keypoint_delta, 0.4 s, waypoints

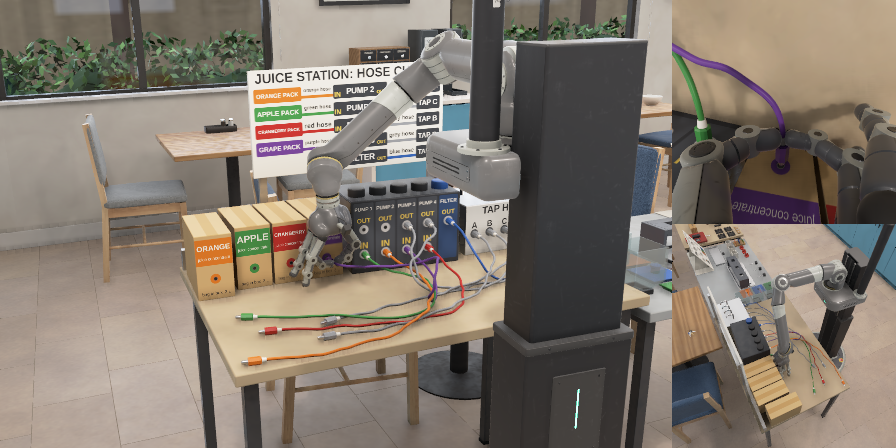R -21 660 1818, 6 99 13, -90 11 -42, 2, tips 0 -15 156, 30 94 176, 0 10 158, -30 103 174. Base. Camera 1508, -1 29 96, 100 2 0

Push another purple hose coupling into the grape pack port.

R496496503488499508497498511t500515491i500500500m500476483r500505497 B500500500
